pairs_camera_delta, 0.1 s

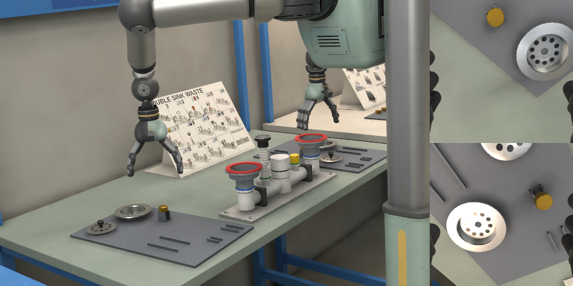R 376 -76 2197, 9 97 24, -92 17 -35, 124, tips 0 -72 145, 23 70 146, 0 70 146, -23 70 147. L -169 73 1739, 10 96 25, -99 10 -1, 124, tips 0 72 145, 23 -70 147, 0 -70 147, -23 -70 146. Base. Camera 641, -9 -96 -25

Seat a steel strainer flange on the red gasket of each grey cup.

R: position x=+14 y=+10 z=+46 rotation rx=+0.5 ry=+0.4 rz=+0.2 grip=+1 thumb thumb_x=+0 thumb_y=+0 thumb_z=+0 index index_x=+0 index_y=+0 index_z=+0 ring ring_x=+0 ring_y=+0 ring_z=+0 | L: position x=-38 y=+33 z=+13 rotation rx=+0.2 ry=-0.1 rz=+0.4 grip=+1 thumb thumb_x=+0 thumb_y=+0 thumb_z=+0 index index_x=+0 index_y=+0 index_z=+0 middle middle_x=+0 middle_y=+0 middle_z=+0 ring ring_x=+0 ring_y=+0 ring_z=+0 | base forward=+0 left=+0 turn_left=+0.0
